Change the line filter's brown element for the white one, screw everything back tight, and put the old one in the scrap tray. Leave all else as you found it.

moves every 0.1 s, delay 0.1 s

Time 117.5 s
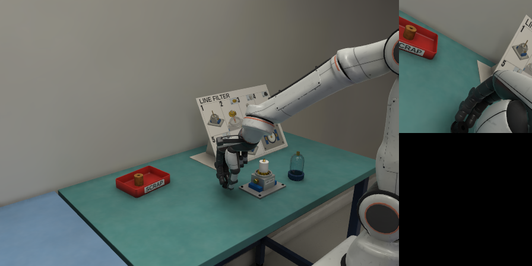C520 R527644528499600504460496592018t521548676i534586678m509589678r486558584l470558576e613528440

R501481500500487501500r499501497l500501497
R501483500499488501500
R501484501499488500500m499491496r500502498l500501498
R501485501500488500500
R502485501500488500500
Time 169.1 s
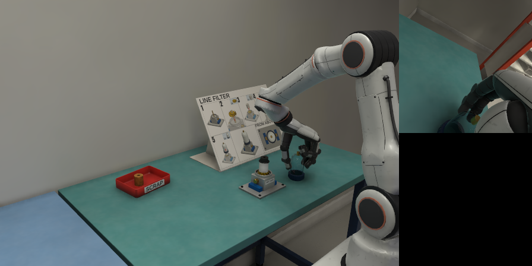C520 R593644565503600501595496532045t521533676i533600678m509599678r486557594l470555585e601533467

Rt501508498i499497499m500496498r500500498l500500498
Rt502520495i499492498m500490496r500500496l501500496
R500498499500499500500t503529492i499487497m499486495r500500496
R501491499500497500500t502527493r500500496l501501496
R501483499501493500500t502527493i498486497m500486496r500500496l501501496
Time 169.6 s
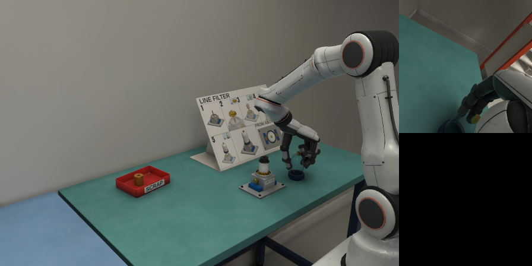C520 R593644566503600501594496533042t522535676i534599677m509598677r486557590l470555581e601533467

R501475499501482500500r500501496
R501469499500470500500m500486496r500501496l500501497
R502462499500461500500r500501496l500501497
R501459499500457501500
R500462498501459501500r499501496l500501497
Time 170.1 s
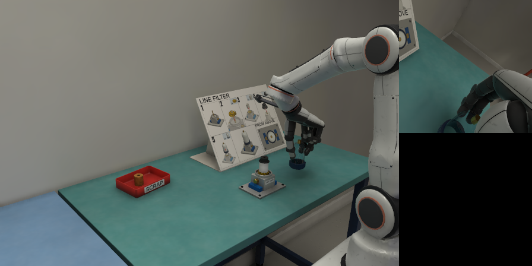C520 R593631566503600502573496568041t521535676i534598678m509597678r486558584l470557576e609528450

R499469498501465501500
R497475497501470501500
R496479497501473501500r500502499l500501499
R495483496501475501500
R494485496501477501500
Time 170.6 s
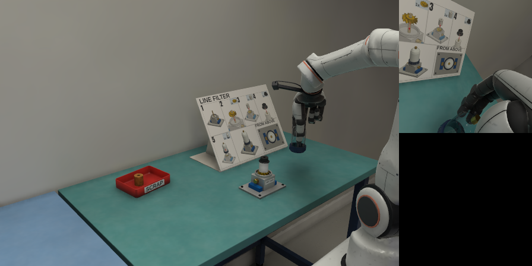C520 R591615564501600503516497599041t521535676i534598678m509597678r486559580l469558573e616528432

R493488496501478501500
R491490495500479501500
R490491494500478501500
R488492494500478501500
R486494492499476501500
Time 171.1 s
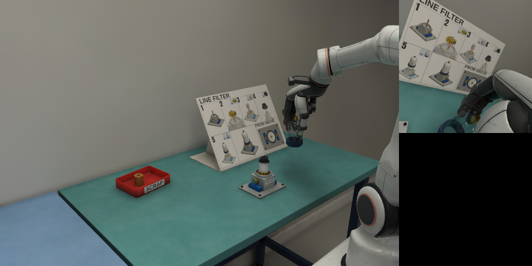C520 R587609562501600504474496597041t521535676i534598678m509597678r486560580l469559573e615528428

R483495491499474501500
R479496489499471502500
R476498486499468502500
R472500484499464502500
R468501482499460502500
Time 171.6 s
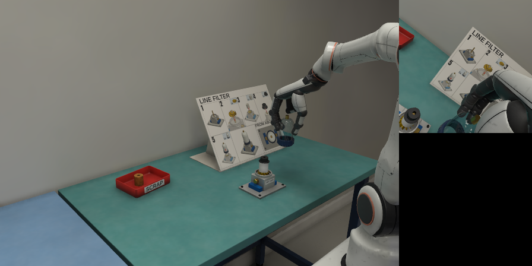C520 R577607556500600504430497571041t521535676i534598678m509597678r486560580l469559573e614528432

R464502481499456501500
R464504480498454501500
R474510485497462501500
R486515492497474502500
R494512496498486502500
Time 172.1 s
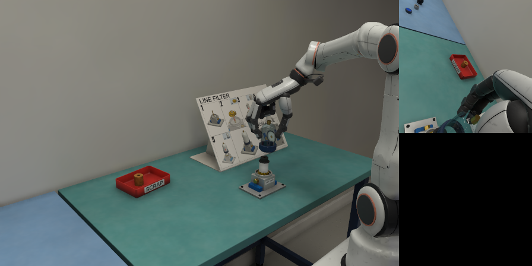C520 R561610547499600503400498503041t521535676i534598678m509597678r486560580l469559573e612528449

hold
hold
R500499500
R500500500
R500505499499500500500
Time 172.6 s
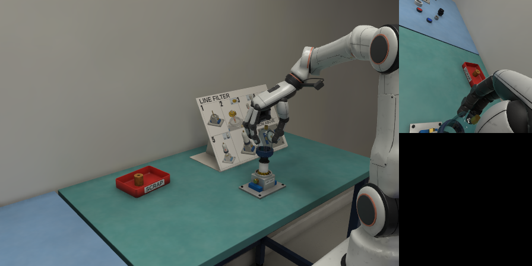C520 R559613546497600501401497490041t521535676i534598678m509597678r486560580l469559573e611529454

R500512498
R500520499
R500524499
R500524499
R501520499
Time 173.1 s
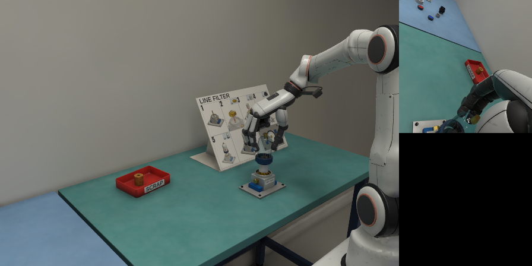C520 R559621546497600500401497490041t521535676i534598678m509597678r486560580l469559573e611529457

R501515499
R501511499
R500507499
R500505500t504527493r499501499
hold
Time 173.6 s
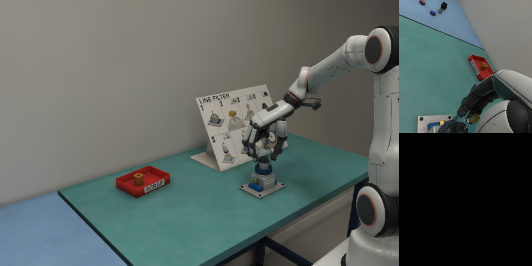C520 R559629546497600500401497490041t521535676i533598677m509597677r486560580l469559573e610530459

hold
R500502499500508500500
R500502500500517500500
R500502499500528500500
R500502499501537500500
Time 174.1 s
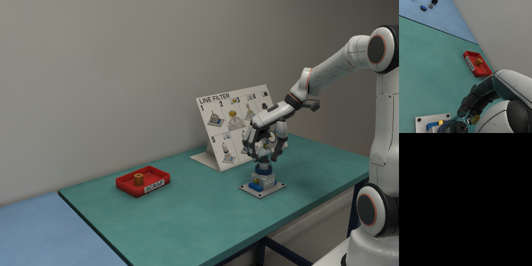C520 R559629546497600500400497503041t522535676i533598677m509596677r485561580l469559572e611529456

R500502498501538500500
R500502498501534500500
R500502498501530500500
R500502498501526500500
R500502499501522499500
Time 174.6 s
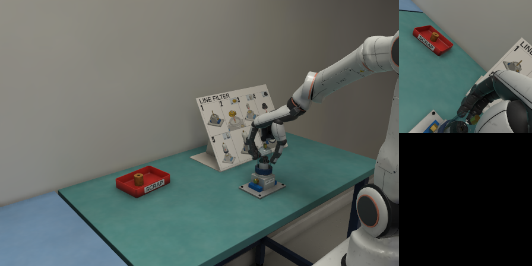C520 R559629546497600501421497561041t522535676i534598677m509596677r485561580l469559572e615528436

R500502499501520499500
R500502499501518499500
R500502499501516500500
R500502499500515500500t502528492m499488496
R500502499500514499500
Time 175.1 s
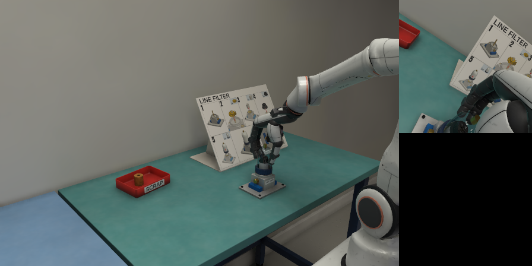C520 R559629546498600503449496586041t522535676i534598677m509596677r485561580l469559572e618528429

R500502499500514499500
R500502499500515499500
R500502499500517499500
R500502499500518499500
R500502499500521500500
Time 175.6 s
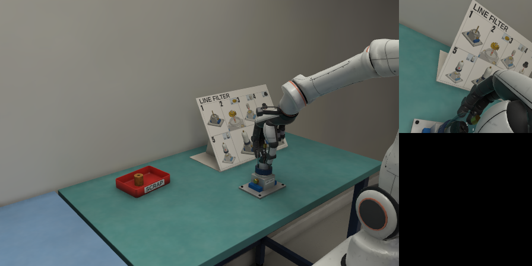C520 R559629545499600504474496597041t521535676i533598677m508596677r485561580l469559572e620528428

R500502499500525500500
R500502500499532499500
R500502500499539499500
R500502500499544499500
R500502500499547498500
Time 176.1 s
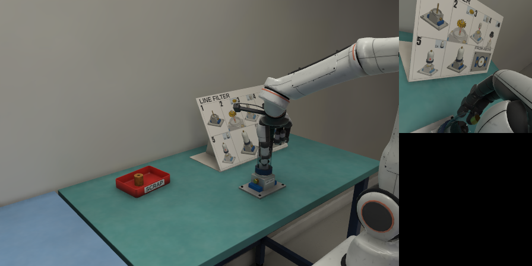C520 R559629545499600504527496596041t521535676i533598678m508597677r485561580l469559572e617528436

R499502500499549498500
R499502500499551499500
R500502501498553499500
R500501501498555500500
R500501501498555500500
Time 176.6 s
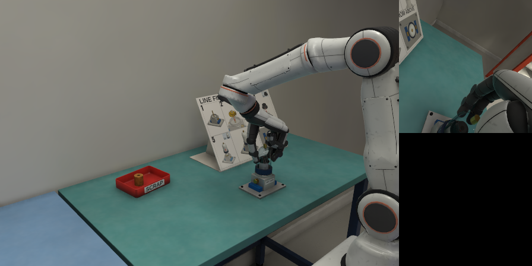C520 R558629545503600503593497536041t521535676i534598678m508596677r485561580l469559572e596531457

R500501501498556500500
R500501500498556500500
R501501500499556501500
R501501500499555501500
R501501500499554501500
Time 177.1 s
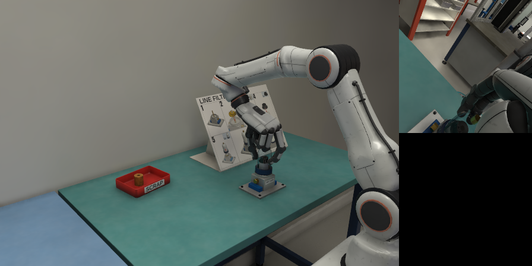C520 R558630546503600499578497438041t521535676i534598678m508596677r485561580l469559572e585543480

R501501500499552501500
R501501500499548502500
R501501500500543502500
R501501499500537501500
R500500499500526501500
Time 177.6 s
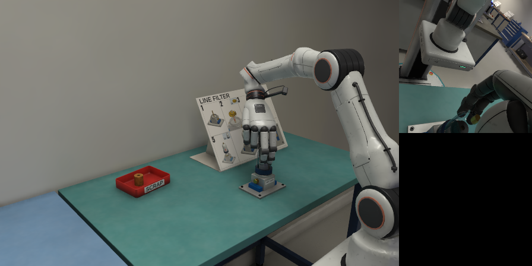C520 R559630546501600497498497400041t521535676i534598678m508597677r485561580l469559572e593545488

R500501499500512502500
hold
hold
R500501499501498501500t502519496i499490498m500491498
R500501499501496500500t500506499i500497499m500497499
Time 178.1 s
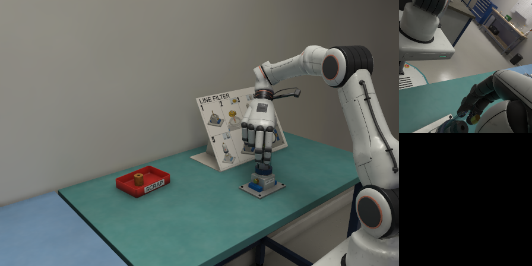C520 R559630546500600497474497403041t521535676i534598678m508596677r485561580l469559572e597543487

R500501499500495500500t500499500i500501500m500501500
R500501499500493500500t500499500
R500501499500481500500t499499500i499502500m500502500
R500500499500468500500t499498500i500502500m500503500
R499500499500458499500t499494500i500506500m500508500r500499502l500499502
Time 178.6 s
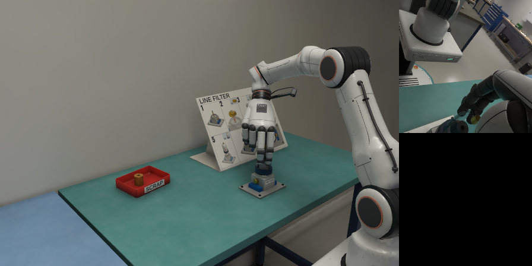C520 R559630546499600497491497400045t522533676i534600678m508598678r485561580l469559572e594544488

R499500498500452499500i500507500m501508500r500500505l501497504
R499499498501448499500i500504500r500498505l501497508
R500499497501445498500m501502500r500498509l501499505
R501498497501444498500l501500503
R501499498500443498500r500499507l501500502
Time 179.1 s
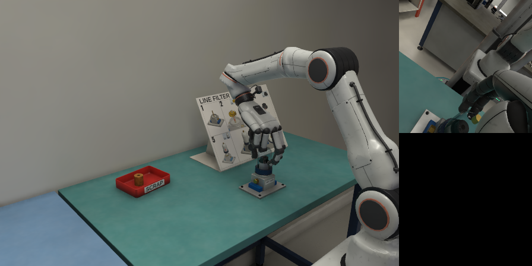C520 R558630546501600498572498430059t521527676i534607678m509607678r485559586l469556579e586544482

R501498499501444498500r500500503l501500502
R501498499501443499500r500500503l500500502
R501497498501444499500l500500502
R502497499501445500500r500499501l500500502
R501498499501447500500l501500502
